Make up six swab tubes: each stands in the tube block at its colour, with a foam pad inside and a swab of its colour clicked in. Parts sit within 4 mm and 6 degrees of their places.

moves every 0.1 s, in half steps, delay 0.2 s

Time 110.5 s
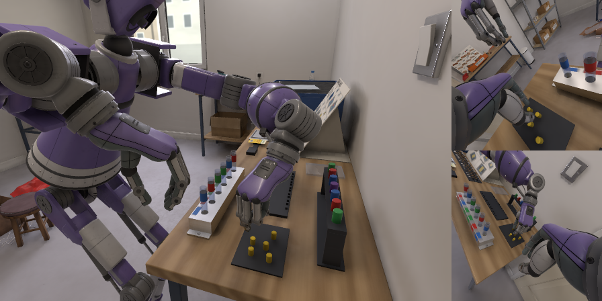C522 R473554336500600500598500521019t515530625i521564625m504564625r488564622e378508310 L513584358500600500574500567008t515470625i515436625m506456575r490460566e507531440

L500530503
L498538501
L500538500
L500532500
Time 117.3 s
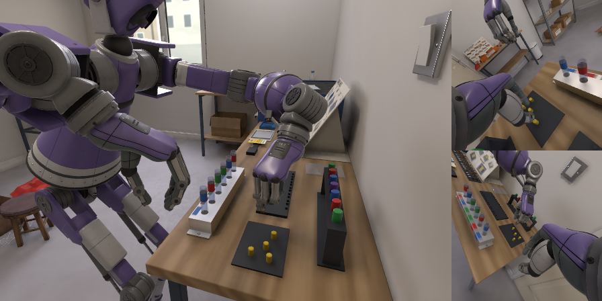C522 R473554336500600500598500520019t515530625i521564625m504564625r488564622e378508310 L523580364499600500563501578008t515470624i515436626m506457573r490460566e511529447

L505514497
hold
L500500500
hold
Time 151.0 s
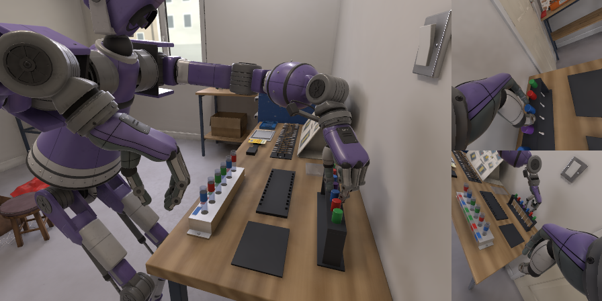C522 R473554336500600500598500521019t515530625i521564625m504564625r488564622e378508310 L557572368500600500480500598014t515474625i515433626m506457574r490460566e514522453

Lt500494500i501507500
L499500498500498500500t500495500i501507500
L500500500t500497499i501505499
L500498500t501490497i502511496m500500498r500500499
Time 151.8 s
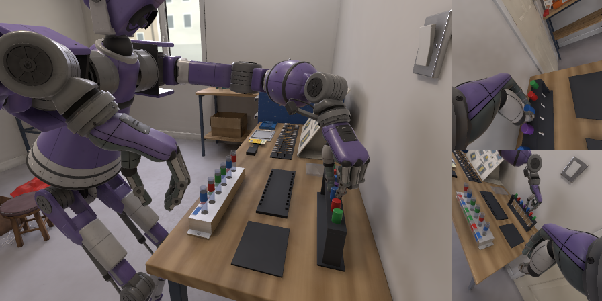C522 R473554336500600500598500521019t515530625i521564625m504564625r488564622e378508310 L557569368500600500477500597003t515467624i517441625m506456571r490460563e514521454

L501424502m500500497e500458497
L496422501500504500500t503482494i503517493m500500497r500500497e497460500
L474418501500508500500
L447416505500512500500m500500497r500499497
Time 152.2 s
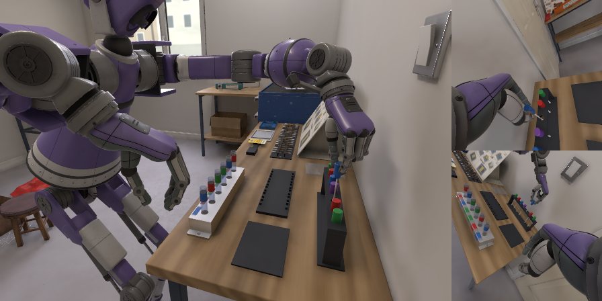C522 R473554336500600500598500521019t515530625i521564625m504564625r488564622e378508310 L556553368500600500478500598003t514467624i516442626m506456568r490460560e514512454

L424432510500514500500
L406452510501514502500t504482494m500500497r500499498e504470541
L398470511501514502500e503474542
L392482513501514502500m500499498r500499499
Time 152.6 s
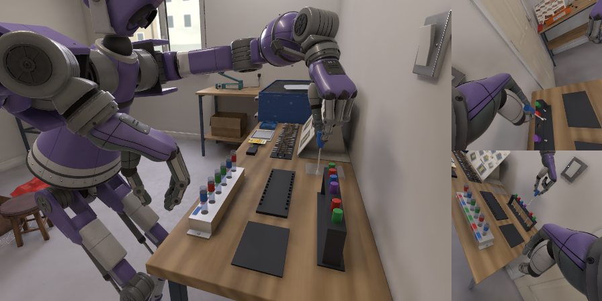C522 R473554336500600500598500521019t515530625i521564625m504564625r488564622e378508310 L541538369500600500487500599003t514467624i516442626m506456565r490459557e515504462

L390492514501516502500
L390498514501516502500
L394506513500514503500e500492517
L389512512500514503500e499492513
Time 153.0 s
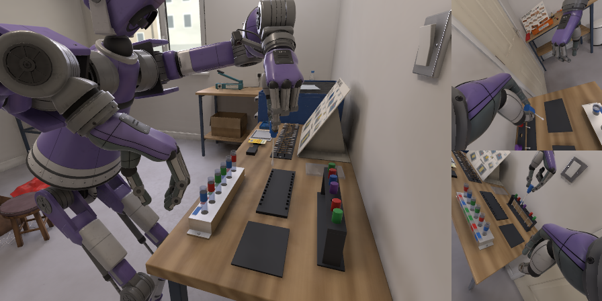C522 R473554336500600500598500521019t515530625i521564625m504564625r488564622e378508310 L518535372501600500498500600004t515468624i516442626m506455563r490458556e515501469

L393520512500514503500e500498507
L398528511501516502500
L414538509501514502500
L434546507501510502500
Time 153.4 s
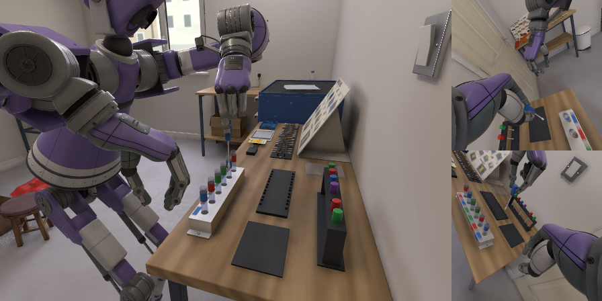C522 R473554336500600500598500521019t515530625i521564625m504564625r488564622e378508310 L495539374500600500509500600004t515468624i516442626m506455563r490458556e515500470

L463540504500506503500
L488530501
L500516500
hold
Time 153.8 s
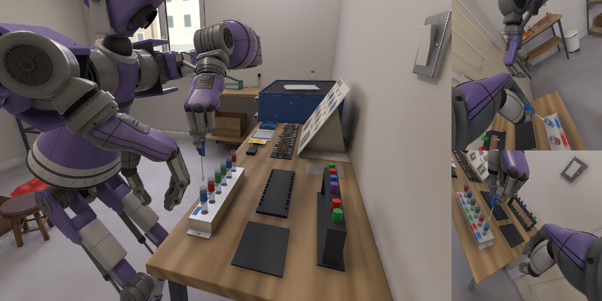C522 R473554336500600500598500521019t515530625i521564625m504564625r488564622e378508310 L486548375499600500514500599004t515468624i516442626m506455563r490458556e516504469

hold
L500510500499500498500
L499524498
L499538498e502516499
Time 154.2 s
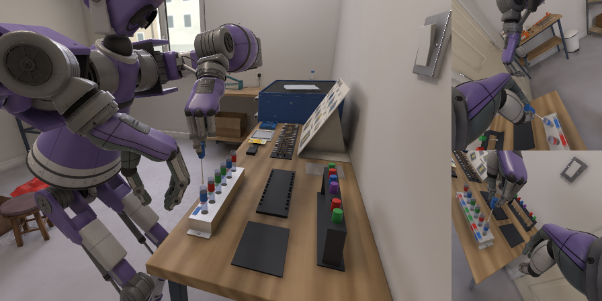C522 R473554336500600500598500521019t515530625i521564625m504564625r488564622e378508310 L486549375500600500514500599004t515468624i516442626m506455563r490458556e516505469

L500548500e502522499
L500550500e502526499
L501552502e502528503
L500540500e501522502
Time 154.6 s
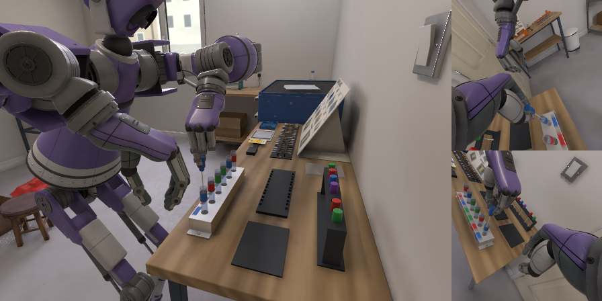C522 R473554336500600500598500521019t515530625i521564625m504564625r488564622e378508310 L486559375500600500514500599004t515468624i516442626m506455563r490458556e516510469

L500526500e501514502
L500512500499500498500
L500504500
hold
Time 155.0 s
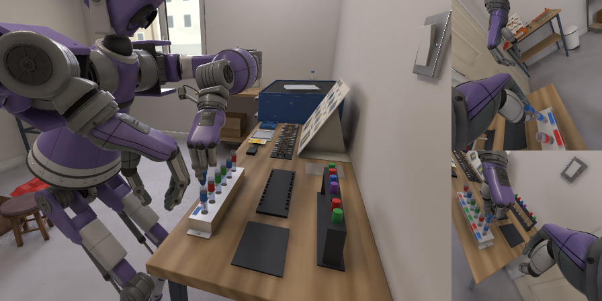C522 R473554336500600500598500521019t515530625i521564625m504564625r488564622e378508310 L486565375500600499514501599004t515468624i516442626m506455563r490458556e517513469

L500500500
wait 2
L500500497
L500504497
L500508500
L500510500
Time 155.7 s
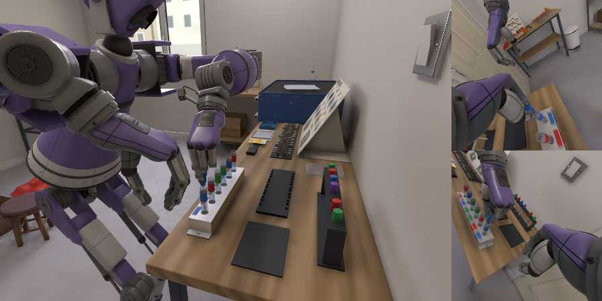C522 R473554336500600500598500521019t515530625i521564625m504564625r488564622e378508310 L486565375501600499514501599004t515468624i516442626m506455563r490458556e517514469

L500510500
L500510500
L500508500
L500508500
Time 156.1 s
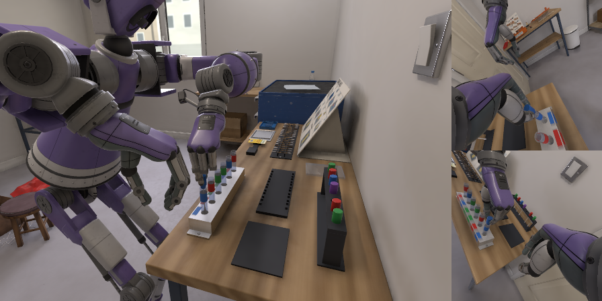C522 R473554336500600500598500521019t515530625i521564625m504564625r488564622e378508310 L486567375500600499514501599004t515468624i516442626m506455563r490458556e517515469

L500508500
L500506500
hold
hold
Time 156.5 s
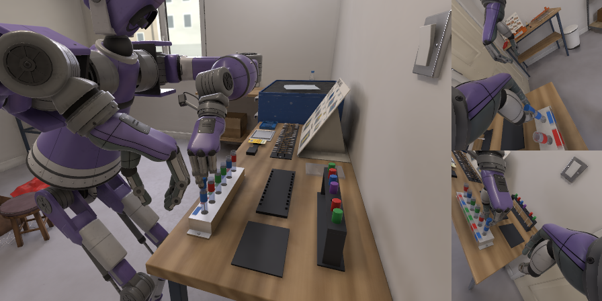C522 R473554336500600500598500521019t515530625i521564625m504564625r488564622e378508310 L486568375501600499514501599004t515467624i516442626m506455563r490458556e517516469

L501498502
L500494500
L500494500
L500496500
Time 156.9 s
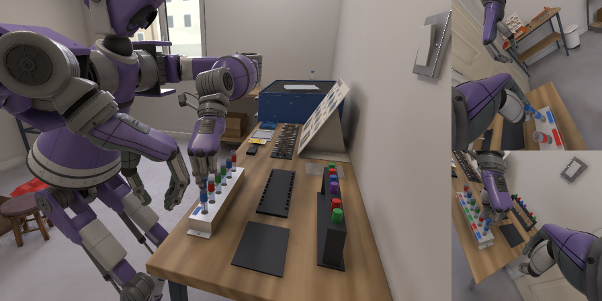C522 R473554336500600500598500521019t515530625i521564625m504564625r488564622e378508310 L486568375500600499514501599004t515467624i516442626m506455563r490458556e517516469

hold
hold
L500506500
L500510500
hold
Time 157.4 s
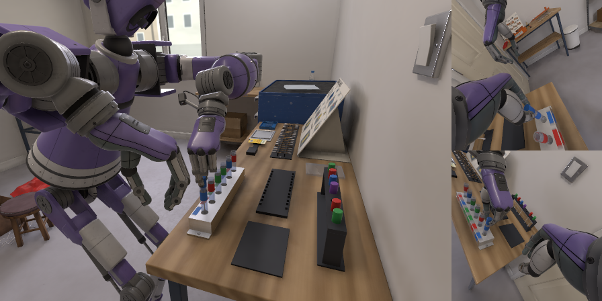C522 R473554336500600500598500521019t515530625i521564625m504564625r488564622e378508310 L486568375501600499514501599004t515467624i516442626m506455563r490458556e517516469

L500504500
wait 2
L500502500501498502500t502491497i501508497
L500502500501496502500t500499500i500501500
L500502500500494500500t500501500i500499500
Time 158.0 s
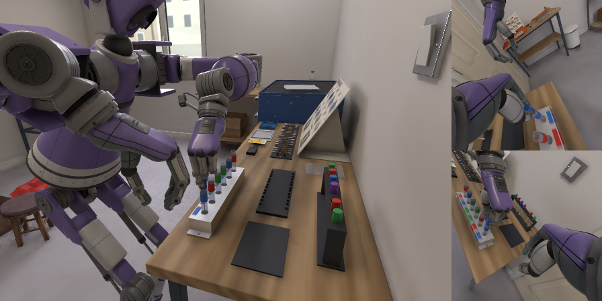C522 R473554336500600500598500521019t515530625i521564625m504564625r488564622e378508310 L486569375500600499514501599004t515467624i516442626m506455563r490458556e517516469

L500502500500494500500t500502500i500499500
L500502500500494500500t501502500i500498500
L500500500t500502500i499497500
L498482501500498500500t500505500i499493500m500501504r500501504
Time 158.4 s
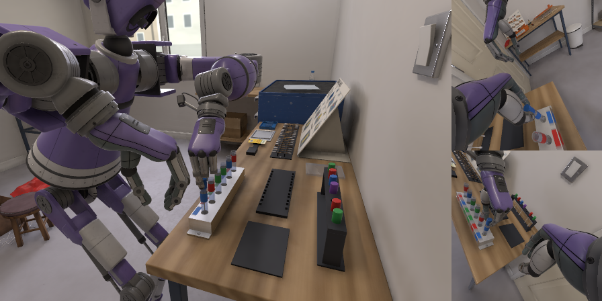C522 R473554336500600500598500521019t515530625i521564625m504564625r488564622e378508310 L486569375500600499510501600007t515470624i516440626m506455563r490458556e517516469

L506464498500496500500t500503500i500495500r500502506
L542460490500484500500m500501508r500502506e500472503
L579470481500472500500m500500505r500501505e500476503
L600480476500466500500m500499504r500500504e500488500
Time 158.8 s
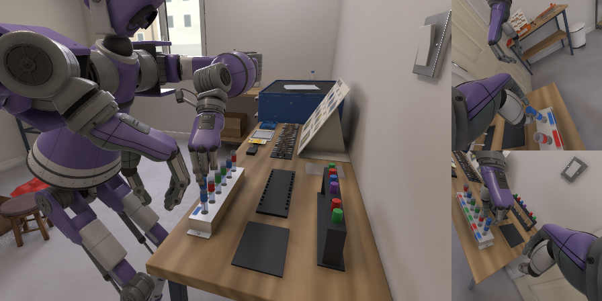C522 R473554336500600500598500521019t515530625i521564625m504564625r488564622e378508310 L487564375500600499506501600013t515474624i515434626m507456566r490459561e517513469

L605488475500464500500m500500502e499492491
L609492474500464500500m500500503r500500502
L609496474500464500500
L608500476500464500500
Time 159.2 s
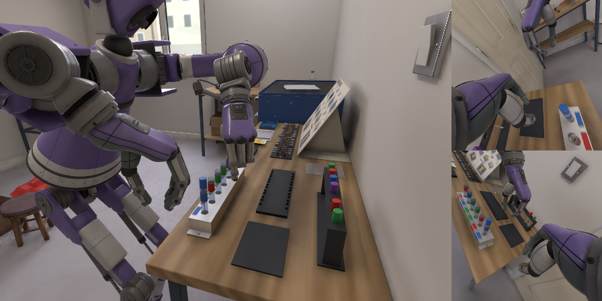C522 R473554336500600500598500521019t515530625i521564625m504564625r488564622e378507310 L509560370500600500480500598014t515474624i516433626m507456572r490460565e516510468

L611498473499462498500e496496466
L611502473500462497500
L606504474500464497500
L593508476499468498500
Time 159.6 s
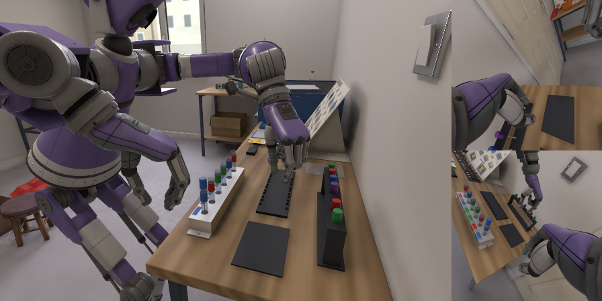C522 R473554336500600500598500521019t515530625i521564625m504564625r488564622e378508310 L533560364499600500455500589014t515474624i516433626m507456574r490460566e515511460

L577512480499474498500
L556512485500480497500
L533510491500488497500
L512508496
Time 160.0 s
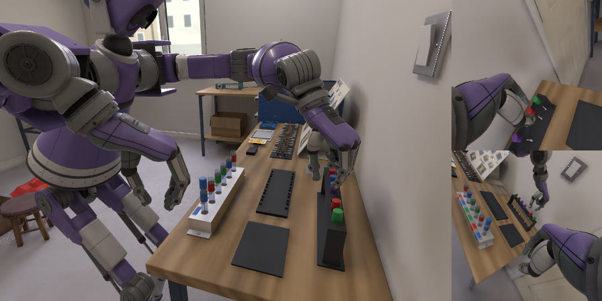C522 R473554336500600500598500520019t515530625i521564625m504564625r488564622e378508310 L552561360499600500436499577014t515474624i516433626m507456574r490460566e513513450

L502504499499498498500
hold
hold
L499514498
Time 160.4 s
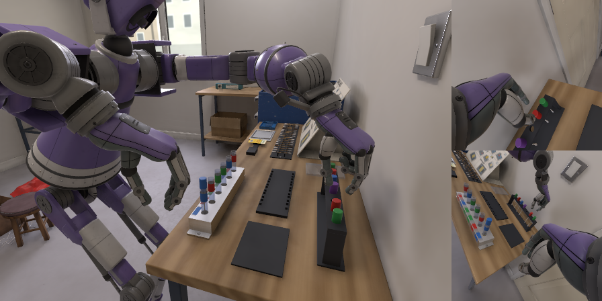C522 R473554336500600500598500521019t515530625i521564625m504564625r488564622e378508310 L554563359500600500433500574014t515474624i516433626m507456574r490460566e513514449

L499528498e499508498
L499538498e499512496
L499538498
L500534500
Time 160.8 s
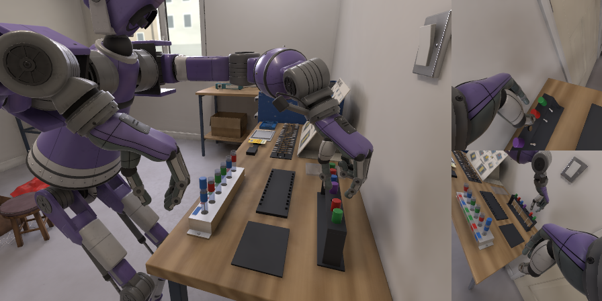C522 R473554336500600500598500521019t515530625i521564625m504564625r488564622e378508310 L554566359500600500433500574014t515474624i516433626m507456574r490460566e513515448

L501522502
hold
L500502500
hold
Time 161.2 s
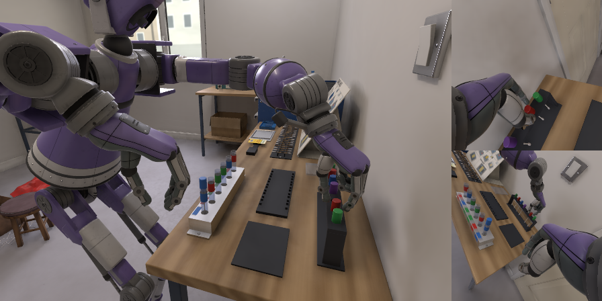C522 R473554336500600500598500521019t515530625i521564625m504564625r488564622e378508310 L554573359500600500433500574014t515474624i516433626m507456574r490460566e512518448

hold
L500500500500498500500t500495500i500506500
L500500500500496500500
Lt499495500i500507500
Lt500495500i501507500
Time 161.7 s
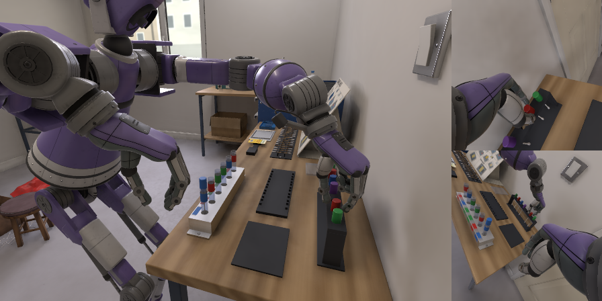C522 R473554336500600500598500521019t515530625i521564625m504564625r488564622e378508310 L554573359500600500432500573008t515470624i516437626m507456574r490460566e512518448

Lt500495500
L500498500t501495498i501507497r500500499
L500482500t501489496i502512495m500500497r500500497
L500462500t501484494i502516493
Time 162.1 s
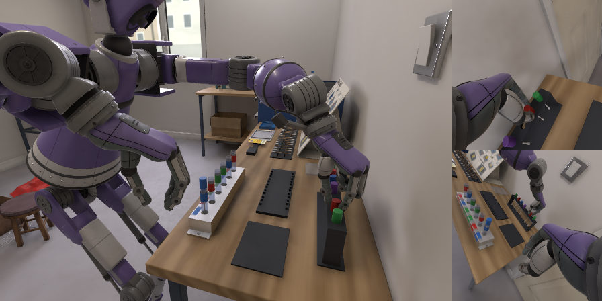C522 R473554336500600500598500521019t515530625i521564625m504564625r488564622e378508310 L554572359500600500432500573005t515469625i516441627m507456574r490460566e512518448

L500442500m500500497r500500497
L500432500t502484495m500500497r500500497
L500422500i503515494m500500497e499458498
L495420503500506500500i503516494m500500497r500500497e500454503
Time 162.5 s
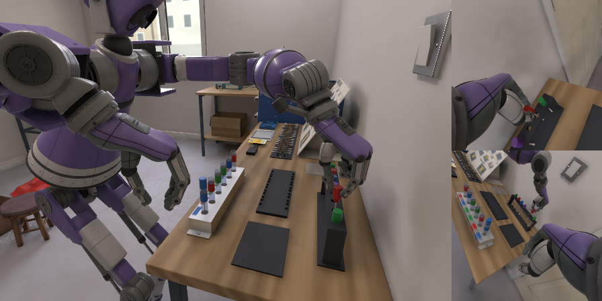C522 R473554336500600500598500521019t515530625i521564625m504564625r488564622e378508310 L554561359500600499432501573004t515468624i516442625m507456570r490460562e513513448

L475420510500518500500t502483494m500500497r500500497
L455416519500528500500m500500497
L431436531501534502500m500500497r500499498
L413452537501536502500m500500497r500499498
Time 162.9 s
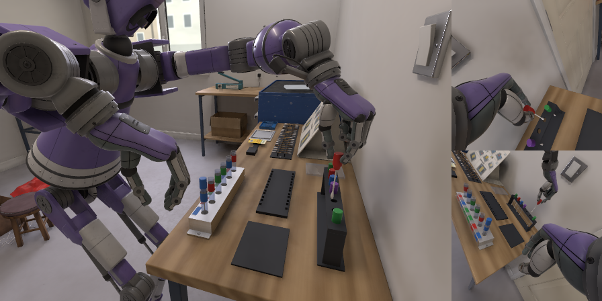C522 R473554336500600500598500521019t515530625i521564625m504564625r488564622e378508310 L549544361500600499441501581003t515467624i516442625m507456566r490460559e513504453

L404472541501536502500e508482563
L402484542501534502500
L399492544501534502500m500499499r500499499
L399500544501536502500
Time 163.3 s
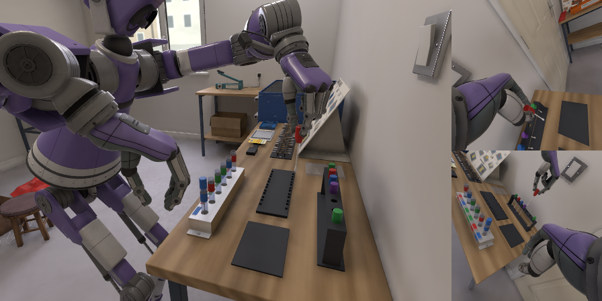C522 R473554336500600500598500521019t515530625i521564625m504564625r488564622e378508310 L529536369501600500464501593003t515467624i516442625m507456563r490459557e515500466

L399508544501536502500
L401514543500534503500e502510540
L401522543500536503500e501510536
L408528540501534502500
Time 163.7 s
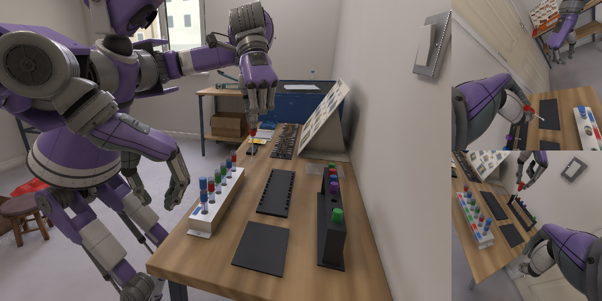C522 R473554336500600500598500521019t515530625i521564625m504564625r488564622e378508310 L507537379501600499489501599004t515467624i516442625m507455563r490458556e516502476

L423538532502530503500t503484495r499499500
L441544524502526503500
L468540513501516502500
L488530504
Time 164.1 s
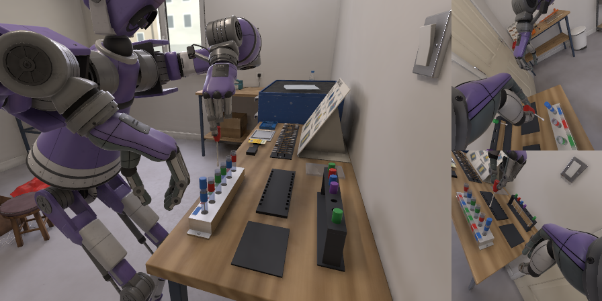C522 R473554336500600500598500521019t515530625i521564625m504564625r488564622e378508310 L491544386500600500512500599004t515467624i516442625m507455563r489457556e516507481

L497516500
L500506500
hold
hold
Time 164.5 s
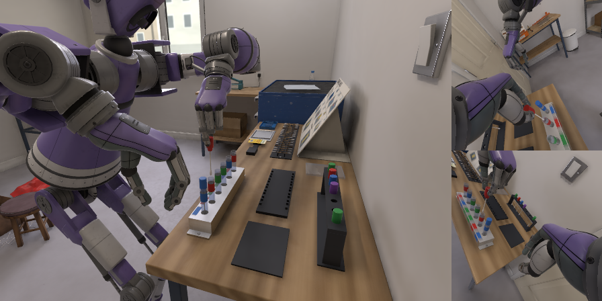C522 R473554336500600500598500521019t515530625i521564625m504564625r488564622e378508310 L489548386500600500514500599004t516467624i516442625m507455563r489457556e516509481

L499500498497500500500
L498502497496500498500
L499510498
L500520500
L498536501
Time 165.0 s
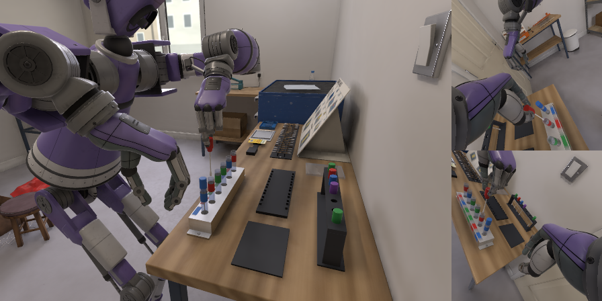C522 R473554336500600500598500521019t515530625i521564625m504564625r488564622e378508310 L489549386501600498514502599004t516467624i516442625m507455563r489457556e516510481

L498548501
L500554500e501526504
L500552500e500524503
L500540500e500520503
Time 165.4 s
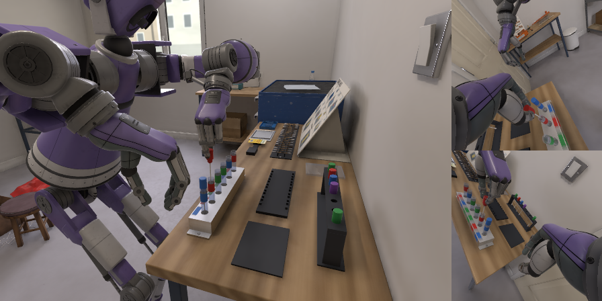C522 R473554336500600500598500521019t515530625i521564625m504564625r488564622e378508310 L489559386501600498514502599004t516467624i516442625m507455563r489457556e516515482

L500528500
L500512500
hold
L500500500
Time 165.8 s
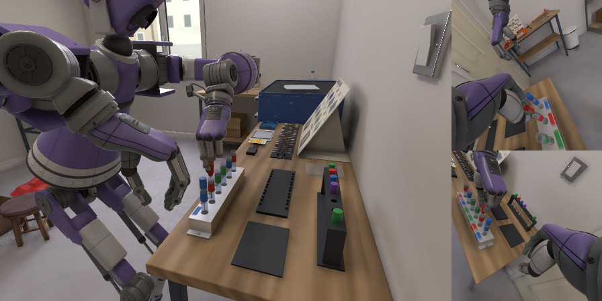C522 R473554336500600500598500521019t515530625i521564625m504564625r488564622e378508310 L489565386501600498514502599004t516467624i516442625m507455563r489457556e516518482

Lt503483495
hold
L500504500
L500508500
L500510500
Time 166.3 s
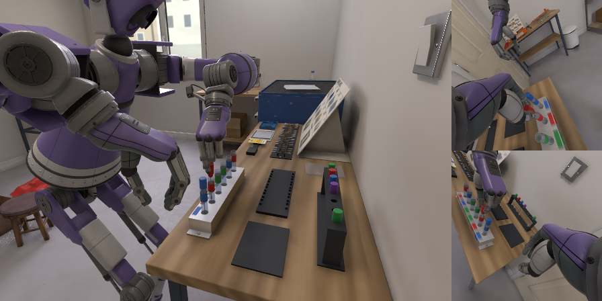C522 R473554336500600500598500521019t515530625i521564625m504564625r488564622e378508310 L489565386501600498514502599004t516467624i516442625m507455563r489457556e516518482

L500510500
L500508500
L500508500
L500510500
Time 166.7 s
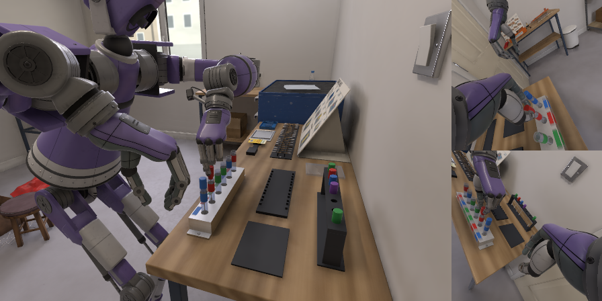C522 R473554336500600500598500521019t515530625i521564625m504564625r488564622e378508310 L489567386501600498514502599004t516467624i516442625m507455563r489457556e516520482

L500510500
hold
hold
L501498502
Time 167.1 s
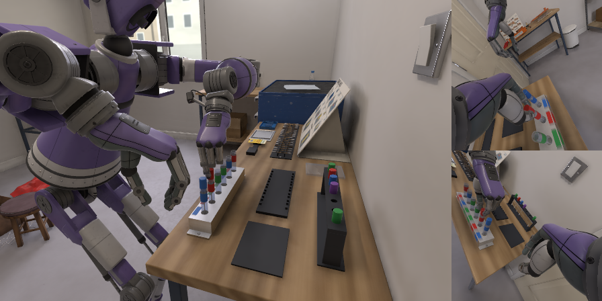C522 R473554336500600500598500521019t515530625i521564625m504564625r488564622e378508310 L489568386501600498514502599004t516467624i516442625m507455563r489457556e516521482

L500494500
L500494500
hold
hold
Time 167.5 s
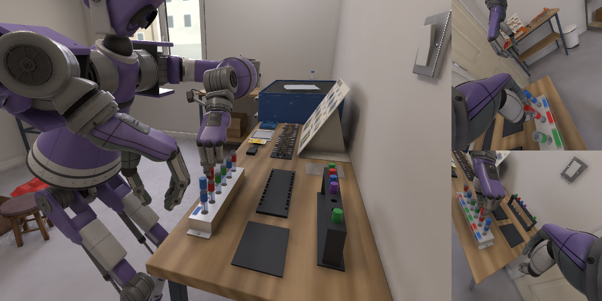C522 R473554336500600500598500521019t515530625i521564625m504564625r488564622e378508310 L489568386501600498514502599004t516467624i516442625m507455563r489457556e516520482

hold
L500506500
L500510500
hold
L500504500
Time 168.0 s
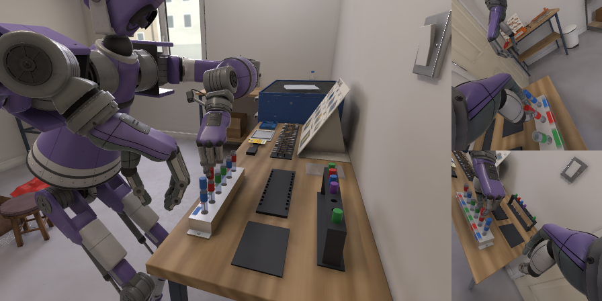C522 R473554336500600500598500521019t515530625i521564625m504564625r488564622e378508310 L489568386501600498514502599004t516467624i516442625m507455563r489457556e516521482

hold
hold
L500500500
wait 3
L500502500500498500500t502490497i501510497
L500504500500496500500t500498500i500502500
L500504500500494500500t500501500i500499500
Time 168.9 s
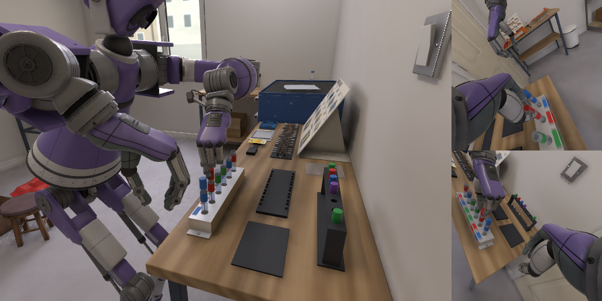C522 R473554336500600500598500521019t515530625i521564625m504564625r488564622e378508310 L489568386501600498513502599004t516467624i516441626m507455563r489457556e516521482

L500504500500494500500t500502500i500499500
L500504500500494500500t500502500i500498500
L501498502t501502500i500498500
L501480502500498500500t500505500i499494500m500501503r500501503
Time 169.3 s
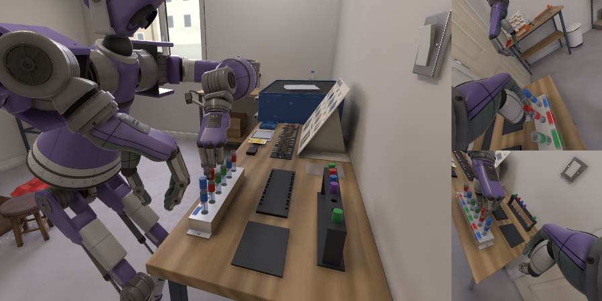C522 R473554336500600500598500521019t515530625i521564625m504564625r488564622e378508310 L489569386501600498509502600007t516469624i516440626m507455563r489457556e516521482

L507464503500498500500t499503500r500501505
L539464507500494500500t499502500m500501507r501501505
L576472515500492500500r501501505
L600480520500490500500m499500503r500501505
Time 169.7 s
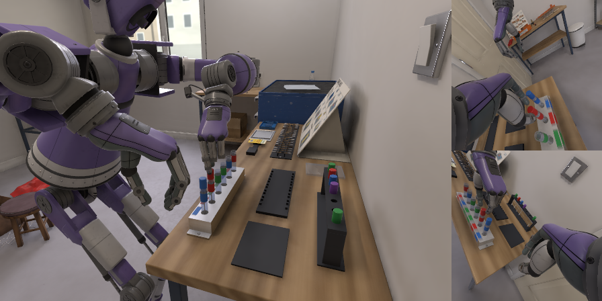C522 R473554336500600500598500521019t515530625i521564625m504564625r488564622e378508310 L492563387501600498507502600013t515473624i515434626m507456566r489458560e516518484

L608488522501488502500m499500502r500501504e495490531
L609492519501488502500m500500502e496492525
L608492517500490500500m500500502r500501501
L609494519502490499500m500500502
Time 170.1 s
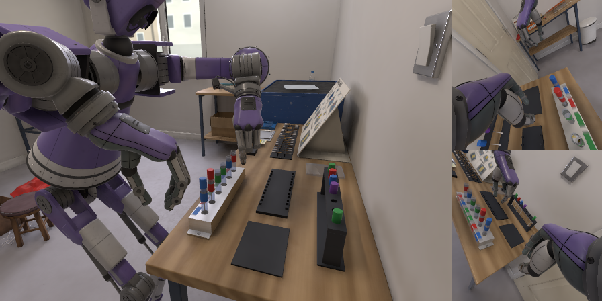C522 R473554336500600500598500521019t515530625i521564625m504564625r488564622e378508310 L515560391500600498498502600013t515473624i515433626m506456571r490459565e515516490

L607498520502488499500m500500502
L607500520500488500500m500500502
L605502521500488500500m500500502e502500489
L608504522502488499500
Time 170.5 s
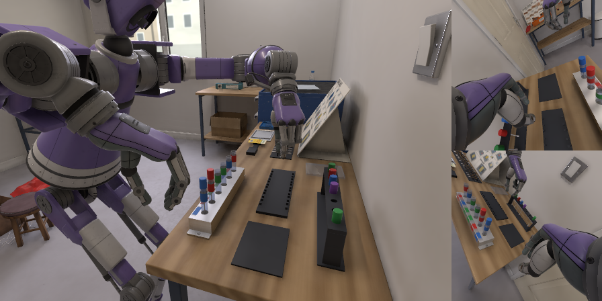C522 R473554336500600500598500521019t515530625i521564625m504564625r488564622e378508310 L538559396500600499490501600013t515473624i515433626m506457573r490460566e515518490

L601504519502490499500
L592508516502490499500
L578510514502492499500
L551512510500494500500
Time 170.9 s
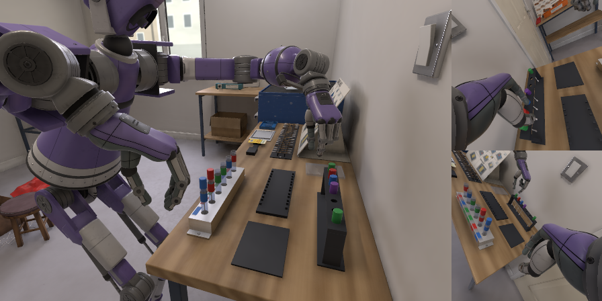C522 R473554336500600500598500520019t515530625i521564625m504564625r488564622e378508310 L560560400500600500483500598013t515473624i515433626m506457574r490460566e516518484

L529512506
L514508502500498497500
hold
hold
